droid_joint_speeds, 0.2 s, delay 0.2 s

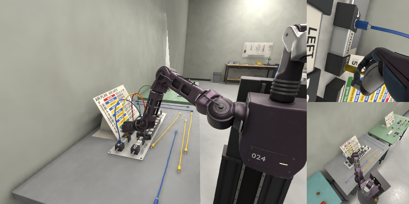R joints 46 123 -123 108 -6 -56 94, -28 -675 70, -60 -58 -55, 69 -72 1, 0, tips 15 33 90, 15 46 92, 5 38 53, -8 36 47, -19 35 43. Torso joints 671. Base. Camera 640 -129 541, -83 -45 -31, -48 87 2

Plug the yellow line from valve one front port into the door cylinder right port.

[-0.02, 0.03, 0.03, 0.02, 0.01, 0.01, -0.02, 0.86, -0.001, -0.038, 0.014, -0.006, 0.038, 0.009, 0.000, 0.000, 0.008, 0.001, -0.004, 0.015, 0.001, -0.007, 0.012, 0.001, 0.000, 0.000, 0.00]
